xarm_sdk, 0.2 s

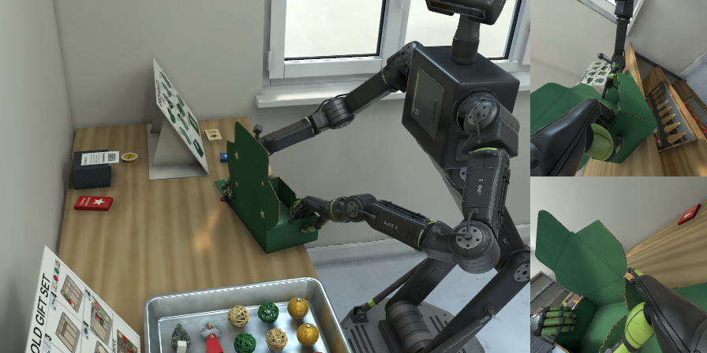R 528 -132 863, -30 94 -14, 95 30 0, 96, tips 14 -36 107, 27 143 97, 4 128 121, -18 145 97, -39 124 85. L 439 83 857, 50 -16 -85, -21 93 -30, 3, tips 12 -43 120, 20 -60 125, 3 -62 125, -13 -75 122, -29 -60 110. Base. Camera 806 1357 1791, -17 -85 -51, -98 19 2
right.set_servo_cartesian([527.8, -132.4, 862.5, 178.3, -81.8, 109.4])
right.set_gripper_position(850)
right.move_thumb(14.4, -36.2, 106.9)
right.move_index(26.8, 143.3, 97.0)
right.move_middle(3.7, 127.5, 120.8)
right.move_ring(-17.6, 144.9, 97.2)
right.move_little(-38.5, 123.5, 84.8)
left.set_servo_cartesian([438.8, 83.1, 857.2, -160.9, 25.4, -158.7])
left.set_gripper_position(26)
left.move_thumb(11.6, -42.9, 119.8)
left.move_index(20.0, -59.8, 125.2)
left.move_middle(3.3, -61.9, 125.3)
left.move_ring(-12.6, -74.6, 122.1)
left.move_little(-28.9, -59.7, 110.4)
base.move(0.0, 0.0, 0.0)

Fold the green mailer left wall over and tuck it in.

right.set_servo_cartesian([527.4, -130.0, 861.2, 179.8, -81.9, 108.1])
right.move_thumb(14.8, -35.1, 108.1)
right.move_index(26.9, 143.3, 97.1)
right.move_middle(4.2, 122.5, 123.3)
right.move_ring(-17.8, 144.7, 97.2)
right.move_little(-38.8, 124.3, 84.0)
left.set_servo_cartesian([436.5, 87.2, 833.7, -163.2, 22.6, -158.9])
left.set_gripper_position(1)
left.move_thumb(18.1, -61.2, 112.3)
left.move_index(19.8, -47.1, 120.7)
left.move_middle(4.4, -53.7, 122.6)
left.move_ring(-12.6, -74.7, 122.0)
left.move_little(-25.8, -55.6, 109.4)
